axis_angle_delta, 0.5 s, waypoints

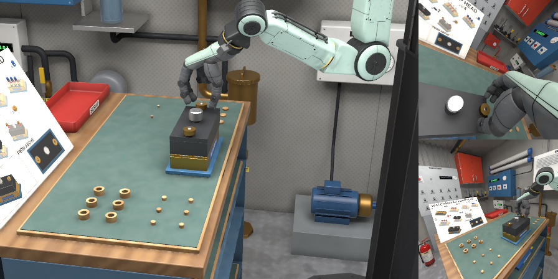R 491 -19 136, 1 -1 -100, 74 -68 2, 50, tips 20 21 148, 31 91 150, 8 90 150, -14 49 77. Base. Camera 672 1443 720, -12 -90 -43, -99 13 1

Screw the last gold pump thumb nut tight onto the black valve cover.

position: 3.8 -0.1 6.1; rotation: -0.01 0.04 -1.00 0.8; gripper: 5.0; thumb: 0.0 0.0 0.0; index: 0.0 0.1 0.0; middle: 0.0 0.0 0.0; ring: 0.0 0.0 0.1
base: 0.0 0.0 0.0
